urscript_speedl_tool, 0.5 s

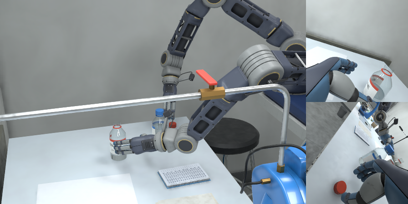R 60 727 1623, 0 100 0, -15 0 -99, 47, tips 12 9 104, 18 70 106, 3 69 105, -11 69 102. L -95 688 1321, -51 34 79, 84 0 55, 81, tips 13 11 103, 18 -89 104, 3 -89 105, -10 -90 102. Camera 787, -1 38 92, 100 2 0

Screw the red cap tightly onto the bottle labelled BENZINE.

speedl(in_tool([-0.001, -0.003, 0.015, -0.01, -0.01, -0.01]), a=5) # right
rq_move(104) # right
set_thumb([0.000, 0.000, 0.000]) # right
set_index([0.000, 0.000, 0.000]) # right
set_middle([0.000, 0.000, 0.000]) # right
set_ring([0.000, 0.000, 0.000]) # right
speedl(in_tool([-0.001, -0.003, 0.026, 0.01, 0.00, -0.01]), a=5) # left
rq_move(0) # left
set_thumb([0.000, 0.000, 0.000]) # left
set_index([0.000, 0.000, 0.000]) # left
set_middle([0.000, 0.000, 0.000]) # left
set_ring([0.000, 0.000, 0.000]) # left
